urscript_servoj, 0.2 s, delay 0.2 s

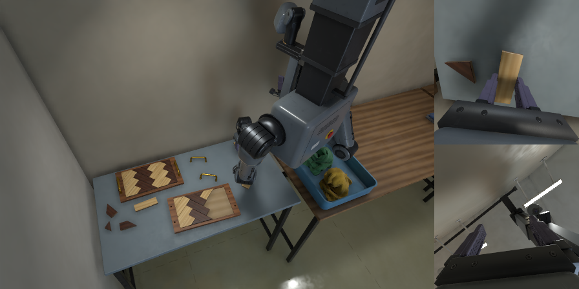R joints -35 7 0 138 -2 66 -1, 267 -230 557, 17 14 98, -8 99 -12, 94. L joints 7 -7 -49 83 21 -93 9, 357 -70 42, 0 0 -100, 33 94 0, 38. Torso joints 512. Camera -336 798 1305, 48 -46 -75, -66 -75 4
servoj([-0.6024, 0.1289, 0.0087, 2.4166, -0.0359, 1.1533, -0.0196]) # right
rq_move(0) # right
servoj([0.1273, -0.1163, -0.8585, 1.4430, 0.3649, -1.6194, 0.1655]) # left
rq_move(151) # left
set_torso([0.512])

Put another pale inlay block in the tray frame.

servoj([-0.0011, 0.0474, -0.7639, 1.7125, 0.2727, -1.6813, -0.0189]) # left
rq_move(159) # left
